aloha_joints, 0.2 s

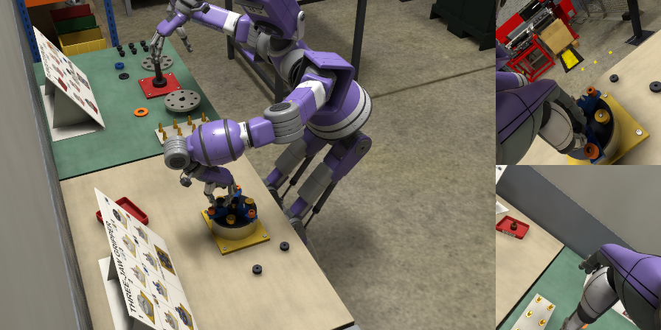R joints 133 49 -53 126 -94 113 -109, 422 -156 332, 0 0 -100, 100 0 0, 96, tips 15 -12 123, 21 106 124, 4 106 125, -13 107 122. L joints 139 46 -119 70 115 -115 -168, 484 361 122, 0 0 -100, 99 -14 0, 16, tips 11 -30 124, 23 -57 124, 6 -65 126, -10 -43 55. Torso joints 363. Base. Camera 887 1447 1211, -32 -70 -64, -90 43 -2
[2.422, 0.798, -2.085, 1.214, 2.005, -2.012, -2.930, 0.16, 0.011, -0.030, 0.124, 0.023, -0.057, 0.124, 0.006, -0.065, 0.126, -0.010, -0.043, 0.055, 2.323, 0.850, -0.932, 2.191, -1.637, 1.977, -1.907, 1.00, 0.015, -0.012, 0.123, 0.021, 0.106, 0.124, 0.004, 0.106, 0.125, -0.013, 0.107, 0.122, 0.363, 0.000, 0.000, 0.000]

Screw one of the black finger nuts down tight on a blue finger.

[2.422, 0.799, -2.084, 1.215, 2.005, -2.011, -2.928, 0.01, 0.016, -0.064, 0.109, 0.021, -0.046, 0.120, 0.005, -0.044, 0.116, -0.010, -0.042, 0.056, 2.323, 0.851, -0.932, 2.191, -1.637, 1.977, -1.907, 1.00, 0.015, -0.012, 0.123, 0.021, 0.106, 0.124, 0.004, 0.106, 0.125, -0.013, 0.107, 0.122, 0.363, 0.000, 0.000, 0.000]
